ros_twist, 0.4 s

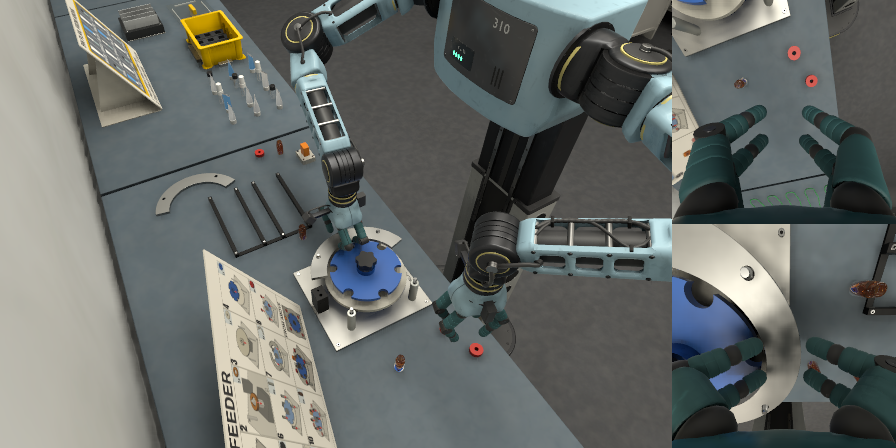R 381 -41 919, 0 0 -100, -4 -100 0, 37, tips 19 -26 111, 19 27 112, -19 27 112, -19 -26 111. L 339 307 1032, 0 0 -100, -94 34 0, 36, tips 18 26 131, 19 -26 131, -19 -26 131, -19 26 131. Base. Camera 714 544 1753, -31 -57 -76, -87 49 -2

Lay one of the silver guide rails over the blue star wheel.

right_twist: {linear: {x: 0.001, y: 0.001, z: 0.013}, angular: {x: 0.00, y: 0.00, z: 0.00}}
right_gripper: {position: 0.042}
right_thumb: {thumb_x: 0.000, thumb_y: -0.003, thumb_z: 0.001}
right_index: {index_x: 0.000, index_y: 0.000, index_z: 0.000}
right_middle: {middle_x: 0.000, middle_y: 0.000, middle_z: 0.000}
right_ring: {ring_x: 0.000, ring_y: -0.007, ring_z: 0.002}
left_twist: {linear: {x: 0.000, y: 0.000, z: 0.000}, angular: {x: 0.00, y: 0.00, z: 0.00}}
left_gripper: {position: 0.036}
left_thumb: {thumb_x: 0.000, thumb_y: 0.000, thumb_z: 0.000}
left_index: {index_x: 0.000, index_y: 0.000, index_z: 0.000}
left_middle: {middle_x: 0.000, middle_y: 0.000, middle_z: 0.000}
left_ring: {ring_x: 0.000, ring_y: 0.000, ring_z: 0.000}
cmd_vel: {linear: {x: 0.000, y: 0.000}, angular: {z: 0.000}}
